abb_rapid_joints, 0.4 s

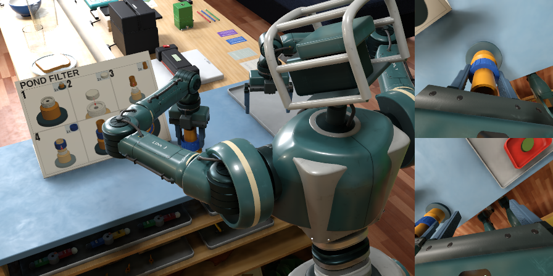R joints 104 31 -97 99 -78 89 -88, 453 -106 168, -1 0 -100, -43 -90 1, 110. L joints 88 30 -91 88 89 -88 -162, 505 127 88, 0 0 -100, -63 -78 0, 57. Torso joints 360. Base. Camera -628 575 1002, 73 -33 -60, -42 -91 -3
T_ROB_R: MoveAbsJ [103.7,31.2,-96.7,98.7,-78.0,89.1,-87.7], vmax, fine, tool0;
T_ROB_R: g_MoveTo 109.9;
T_ROB_L: MoveAbsJ [88.0,30.4,-90.6,87.8,88.6,-88.5,-161.7], vmax, fine, tool0;
T_ROB_L: g_MoveTo 56.8;
Set_torso [360.0];
Set_base [0.0,0.0,0.0];

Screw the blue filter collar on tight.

T_ROB_L: MoveAbsJ [87.9,30.4,-90.6,87.8,88.5,-88.4,-162.8], vmax, fine, tool0;
T_ROB_L: g_MoveTo 70.8;
